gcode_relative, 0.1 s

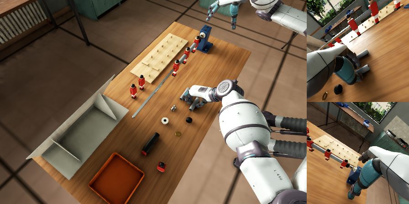R 690 -75 1063, 0 0 -100, 100 0 0, 119, tips 21 -14 152, 30 130 154, 6 130 155. L 599 307 825, 3 0 -100, -100 0 -3, 26, tips 21 -34 153, 34 -81 155, 9 -80 154. Camera 502 851 1619, 30 -45 -84, -82 -57 1

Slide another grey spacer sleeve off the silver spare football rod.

T2 G91 G1 X0.7 Y-0.8 Z17.7 A0.0 B0.0 C0.0 S34.5
